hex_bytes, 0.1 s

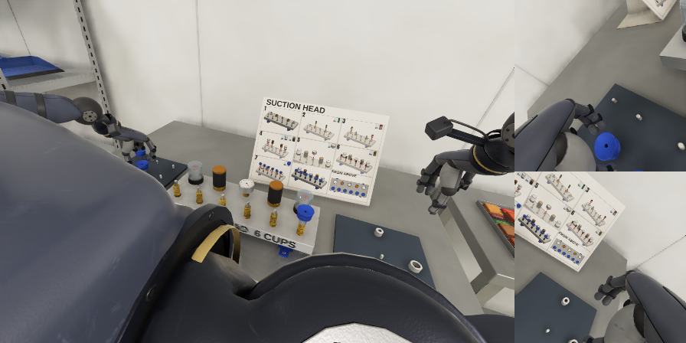R 384 282 371, 0 100 0, 33 0 95, 52, tips 15 13 124, 24 80 126, 6 80 126, -10 40 66, -21 39 60. L -359 441 676, 0 100 0, -63 0 -78, 49, tips 14 -15 124, 24 -79 125, 7 -79 125, -10 -41 66, -22 -39 60. Base. Camera 489, 5 55 83, 100 -8 0

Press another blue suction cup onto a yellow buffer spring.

80080080080080080075F8008008008008008008008008008008008008008008008018028118008008007D3800800800800800800800800800800800800800800800800800800
